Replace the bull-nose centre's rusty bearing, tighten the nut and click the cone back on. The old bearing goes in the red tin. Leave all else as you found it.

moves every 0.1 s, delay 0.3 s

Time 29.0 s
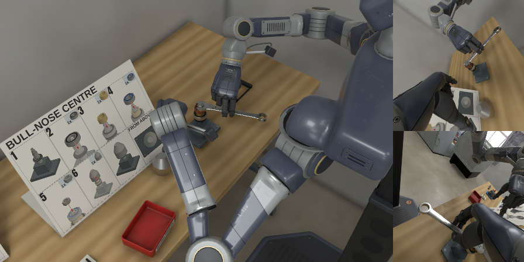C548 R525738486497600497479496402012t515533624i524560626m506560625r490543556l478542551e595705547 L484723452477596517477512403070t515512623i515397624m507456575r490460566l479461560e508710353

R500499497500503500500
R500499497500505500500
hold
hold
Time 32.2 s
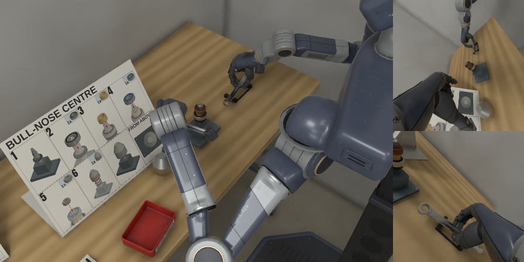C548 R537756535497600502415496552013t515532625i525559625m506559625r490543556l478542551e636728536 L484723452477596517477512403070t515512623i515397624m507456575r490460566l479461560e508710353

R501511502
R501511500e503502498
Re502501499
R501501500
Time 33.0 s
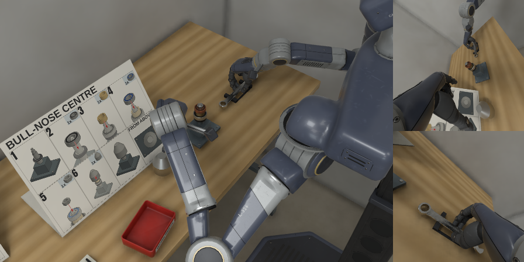C548 R537764538499600503420497560013t515531625i525559625m506559625r490543556l478542551e635732532 L484723452477596517477512403070t515512623i515397624m507456575r490460566l479461560e508710353

Rt500499500i500501500m500501500 L508502513497516500500t500489501i499512500
R501500500t500498500i500502500m500502500 L511505521496522500500t500489500
R501498500500501501500t500497500i500503500m500503500 L514507526495525500500t500491495i500508488e473488530
R502489500t500496500i500504500m500504500 L513506524495527499500t500489489i501512482e474487533
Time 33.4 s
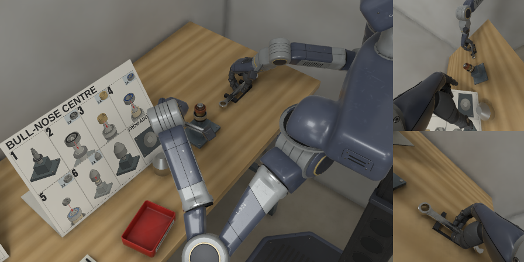C548 R537764538499600504420497560015t516530625i524560626m506560625r490543556l478542551e635731532 L485724455479596517465509407055t515502625i515408626m507456575r490460566l479461560e504709357

R504479500t500492500i500509500m500508500r500499502l500499501 L511504519495529499500t500488483i501510484e476486536
R509473500502498501500t500495500m500507500r500498506l501498505 L510504518495529500500t501490486i502510492
R516471500504496503500r500499504l500499504e515491505 L510505519495529500500t501488492i501509498
R523467502505494506500r500499503l500499503e528490500 L511505520494529500500t501490497i501505500
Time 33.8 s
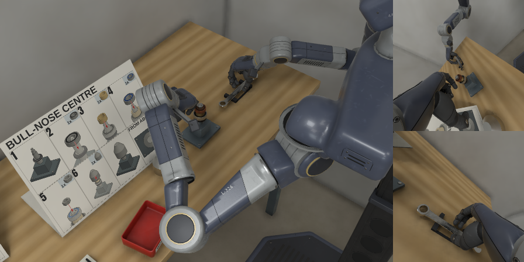C548 R537759539498600504421496561025t515525625i524565626m506565625r490542557l478541551e635730533 L491727465487598516430503429034t516488614i516422609m507456575r490460566l479461560e493704371

R528463502506493507500r500500502l500500502e535489496 L512504521494529500500t500496499i500504500
R530462502507493507500 L512504521495528500500t500499500
R528465502507493506500r500500502l500500502 L511505519495528500500
R523472501506494505500r500500502 L510505517494528500500t500498500
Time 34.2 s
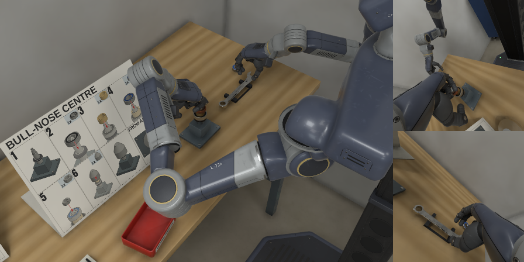C548 R546744540489599511417485554033t515523625i524571626m506570625r490541562l478540556e646726533 L495729474494599512406499466018t517477606i517430607m507456575r490460566l479461560e486698391

R516479501504496504500r500500502l500500502 L510505518494528500500t500498499i500504499m500500499r500500499l500500499e503484551
R509488500502498502500r500500502 L512506522495527500500t500498500i500500501m499500500l501500500e506477553
Rl501500501 L513508525496525500500i500499500l501500500e512481553
Rr500499501 L510510519497518500500l500500501e513491539
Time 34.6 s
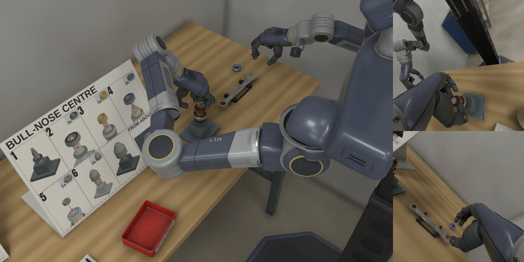C548 R555733541481596518414474545033t515523625i524571626m506570625r490541564l478540558e658723529 L499731482498600506400498504017t517476606i517432607m507456574r490460566l479461560e485694407

L506513509498509500500i500499500
L502515502500504500500
L500515498m501500500
L500510497
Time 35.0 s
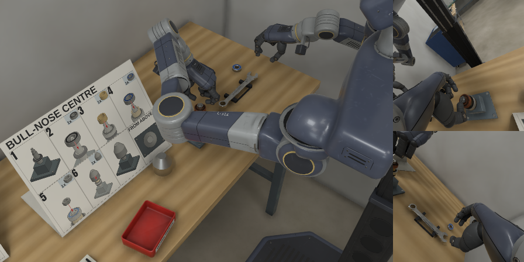C548 R557731541480596519414473544033t515523625i524571626m506570625r490540566l479540559e661721528 L504735491500600500407500536015t517474606i517431607m506456574r490460566l479461560e489687428

hold
hold
hold
L500499499
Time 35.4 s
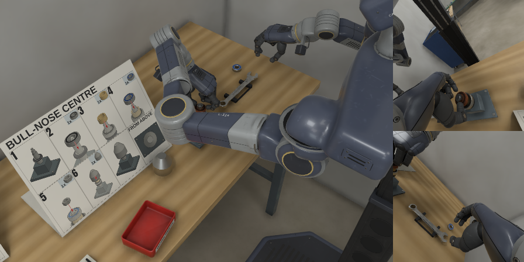C548 R556731541480596519414473544033t515523625i524571626m506570625r490540566l479540559e661721528 L504741491500600500407500538015t517474606i517431608m507456574r490460566l479461560e490690430

hold
R499499499
hold
hold
hold
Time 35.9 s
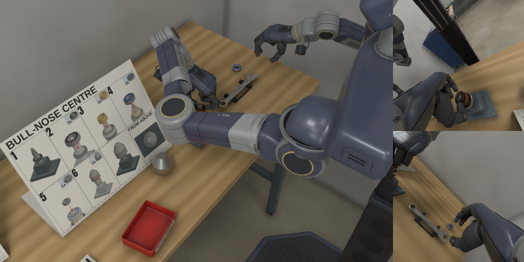C548 R556731541480596519414473544033t515523625i524571626m506570625r490540566l479540559e661721528 L504741491500600500407500537015t517474606i517431608m507456574r490460566l479461560e490690430

Lt501495500i500505500
hold
Li501505500
Li500505500
Lt500504500i501505500
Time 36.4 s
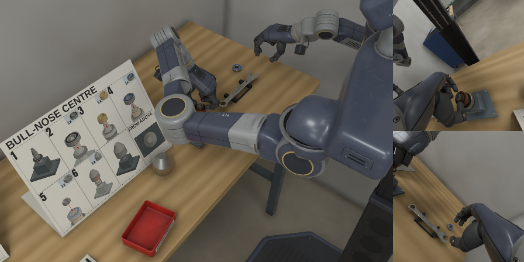C548 R556731541480596519414473544033t515523625i524571626m506570625r490540566l479540559e660721528 L504741491500600500407500537012t517472606i517434608m507456574r490460566l479461560e490690430

Lt500504500i501505500
Li501505500
Lt500500499i500501500
Lt500493498i500505497m500500499r500500499l500500498
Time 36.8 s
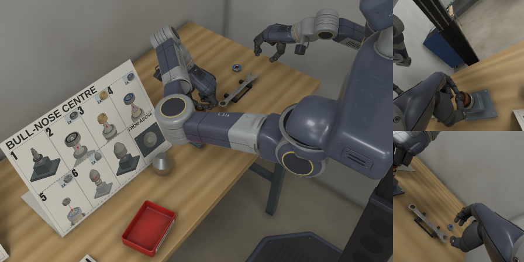C548 R556731541480596519414473544033t515523625i524571626m506570625r490540566l479540559e660721528 L504741491500600500407500537009t517473606i518440608m507456574r490460566l479461560e490690430

Lt501485494i502512491m500500497r500500497
Lt502478490i504519486l501500497
Lt503479489i505521485m500500497r500500497l501499497
L501500499500495500500t503477487i505523483m500500497r500500497
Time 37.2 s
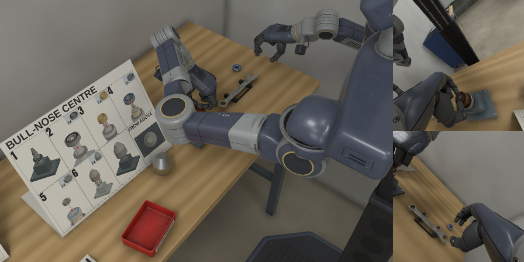C548 R556731541480596519414473544033t515523625i524571626m506570625r490540566l479540559e660721528 L504741491500600500407500537006t517470605i518442608m507456574r490460565l478461559e490690430

L501500499500486500500i505524483m500500497r500500497l501500498
L500501499500476500500i505524482m500500497r500500497l500500498e493506480
L500501499500468500500m500500497l500500498
L500501499500463500500m500500497r500499497l500500498
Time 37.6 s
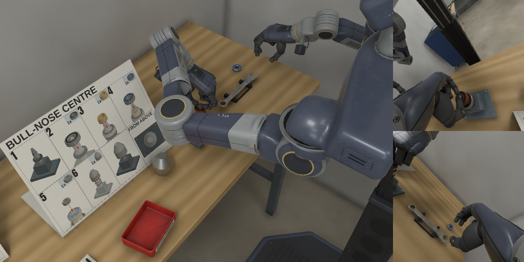C548 R556731541480596519414473544033t515523625i524571626m506570625r490540566l479540559e660721528 L504740491500600500404500528004t517468607i519441609m507456569r490460561l479460556e489691428

L500501499500461500500e493511462
L500501498500460499500m500500497l500499498
L500501498500460499500e497509461
L501502498500460500500m500499498r499499499
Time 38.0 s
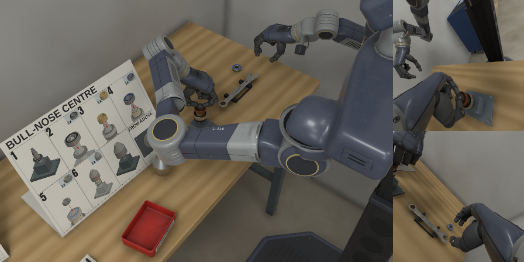C548 R556731541480596519414473544033t515523625i524571626m506570625r490540566l479540559e660721528 L503740491499600500401499484004t516468607i519441609m507456566r490459558l479460553e487694418

L501502497500461500500
L501502497500461500500r499499499l500499499e501501469
L501502497500461500500
L502502497500461500500e500493480
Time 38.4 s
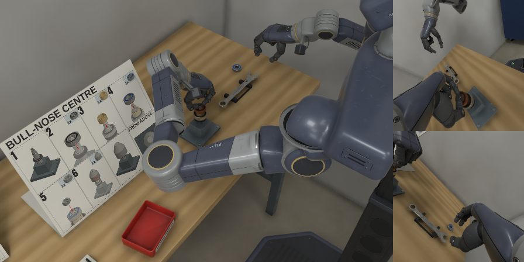C548 R556731541480596519414473544033t515523625i524571626m506570625r490540566l479540559e660721528 L503740491499600500428499431004t516468607i519441609m507456563r490458557l478459552e485697401

L502502497500460500500
L502502497500460499500
L503502497501461499500
L503502497500461500500
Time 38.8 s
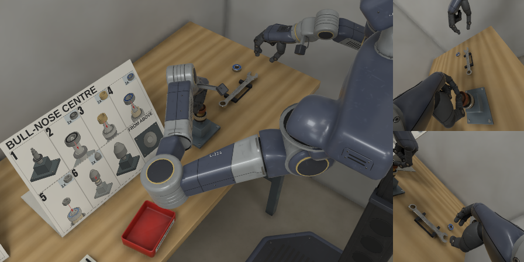C548 R556731541480596519414473544033t515523625i524571626m506570625r490540566l479540559e660721528 L502740491499600499478499402004t516467607i519440609m507455563r490458556l478458551e485695390

L503502497500461500500e499505520
L504502497500461500500
L504502498500461500500
L504502498499460500500e503507541
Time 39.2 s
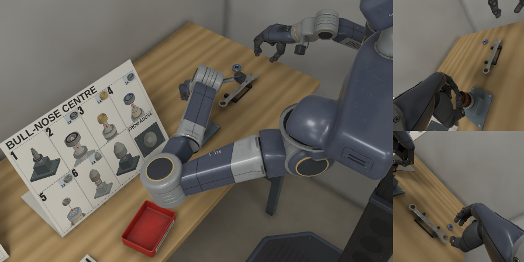C548 R556731541480596519414473544033t515523625i524571626m506570625r490540566l479540559e660721528 L502740490500600500543500410004t516467607i519440609m507455563r490458556l478458551e485695393

L504502498499460500500e505505543
R501500499 L504502498500461500500e509507542
L504502498500461500500e510502542
L504503498499461499500e507487540
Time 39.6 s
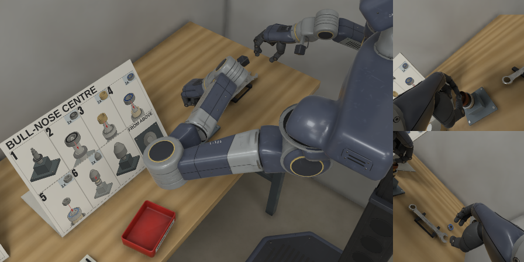C548 R556731541480596519414473544033t515523625i524571626m506570625r490540566l479540559e660721528 L502740490500600500583500444004t516467607i519440609m507455563r490458556l478458551e485698404

L504503499499461499500e506476538
L504502499499461500500e508473536
L504502499500461500500t505479486r500499500e509467533
L504502499500460500500e510465529
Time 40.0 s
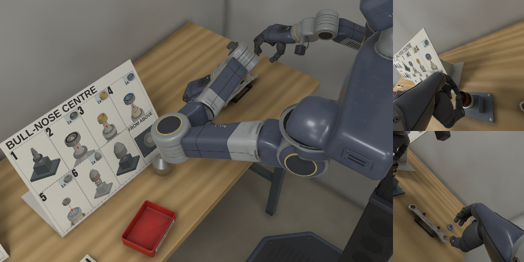C548 R556731541480596519414473544033t515523625i524571626m506570625r490540566l479540559e660722528 L503740490500600500600500499004t516467607i519440609m507455563r490458556l478458551e488696421

L504502500500460499500e512471526
L504502500500465499500e512480522
L503502500500472500500e511486515
L503502500500482500500
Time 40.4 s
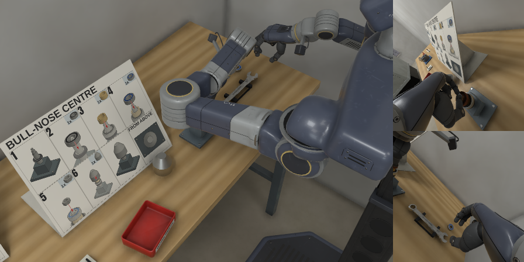C548 R556731541480596519414473544033t515523625i524571626m506570625r490540566l479540559e660722528 L503740490499600500583500555004t516467607i519440609m507455563r490457556l478458551e492682435

L503502500500492499500
hold
hold
L500500499500500500500
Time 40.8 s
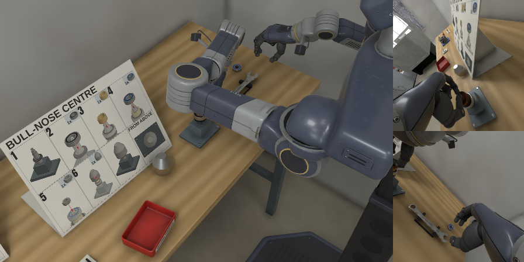C548 R556731541480596519414473544033t515523625i524571626m506570625r490540566l479540559e660721528 L504740490499600500559501581004t517467607i519440609m507455563r490457556l478458551e495675441

hold
hold
hold
L500500499
hold
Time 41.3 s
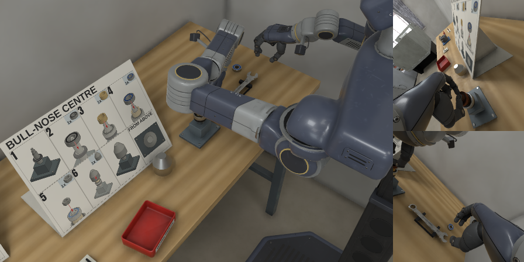C548 R556731541480596519414473544033t515523625i524571626m506570625r490540566l479540559e660722528 L504740490500600500559500581004t517467607i519440609m507455563r490457556l478458551e495676441

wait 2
L501501499500510500500t504484491i503518488e500487499
L502502500500521500500t502495498i501506497e500477498
L501502500500531499500t499501500i500499500e497480493
L500502500500539499500t498503500i500498500
L500501499500543500500t498505502i500497500e491484481
L500500499500543500500t499505501i500496499m500500501
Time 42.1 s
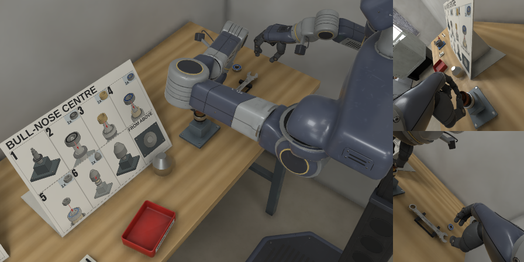C548 R556731541480596519414473544033t515523625i524571626m506570625r490540566l479540559e660721528 L504740490499600500574500567004t519467607i519440610m507455563r490457556l478458551e495668440

L500498499500543500500t500507501i499492498m500501505r500501502l500501501e489484472
L500498498500543500500t500503499i498494498m500500506r500502506l501502505
L500499498500542500500i499497499m500500506r500501504l500502504e489487464
L499499499501542500500t500499499m499500506r500503504l501501506
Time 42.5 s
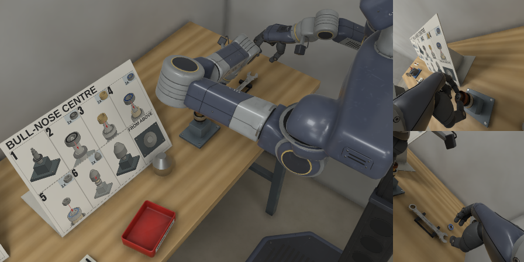C548 R556731541480596519414473544033t515523625i524571626m506570625r490540566l479540559e660721528 L503740490500600500600500508012t517473608i518435609m507455564r490457556l478458551e490662429

L499499499501543500500i500501500r500502504e492491458
L500499499501543500500m500501503l501500504
L500500499500542499500i500501500e498491463
L499500500500541499500m500500501r500499501
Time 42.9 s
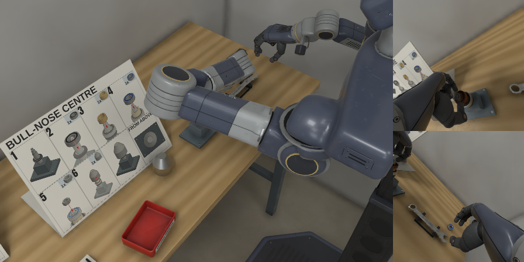C548 R556731541480596519414473544033t515523625i524571626m506570625r490540566l479540559e660721528 L503740490500600499588500453017t517475607i517430608m506456571r490459561l478460556e487658417

L499499500501535499500r500499501e500499476
L499499500501529500500r500499501e499503483
L500499500501526500500
L500499500500525500500r500500501
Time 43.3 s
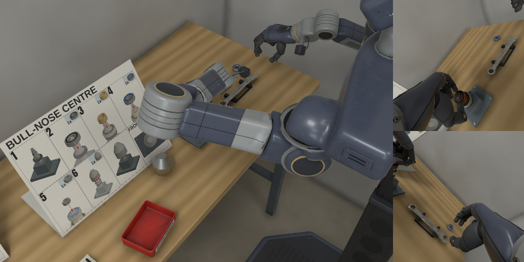C548 R556731541480596519414473544033t515523625i524571626m506570625r490540566l479540559e660722528 L503740490500600499541499409015t517475607i517431608m506457574r490461565l479461559e486654402

L499499500500525500500e492535485
L500499500501526500500e491554485
L501500499501528500500e494559490
L501500499500534500500
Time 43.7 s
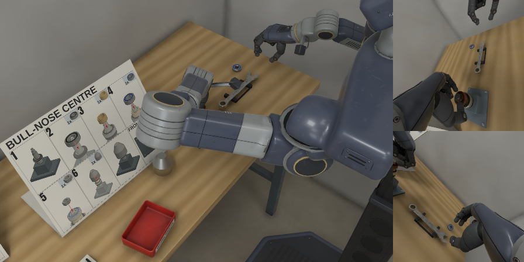C548 R556731541480596519414473544033t515523625i524571626m506570625r490540566l479540559e660721528 L503740491499600499496499400015t517475607i517431608m506456574r490460566l479460560e484660394

L501500500500540500500
L502500501500542500500
L502500500500543501500e501513535
L502501499500543501500
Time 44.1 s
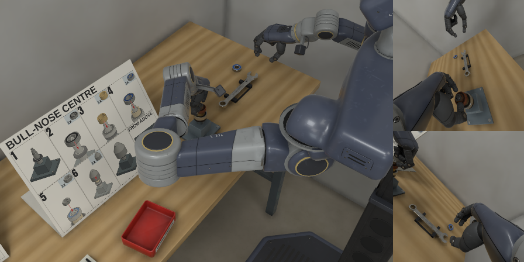C548 R556731541480596519414473544033t515523625i524571626m506570625r490540566l479540559e660721528 L503740491500600500458500409015t517475607i517431608m506456574r490460566l479461560e483678392

L501500499500543500500e505502543
L501500499500543500500
L501500499500541501500e509490544
L502501499500533501500
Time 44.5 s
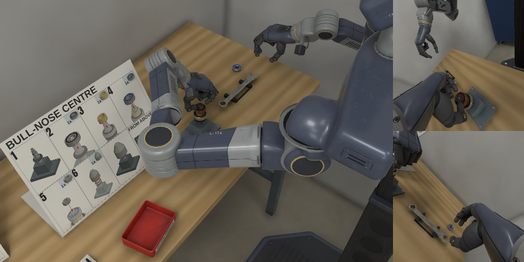C548 R556731541480596519414473544033t515523625i524571626m506570625r490540566l479540559e660722528 L503740491500600500411500454015t517475607i517431608m506456574r490460566l479461560e483686406

L501500499500523501500
L500500499499512501500e505494515
Re500500499
L500499498
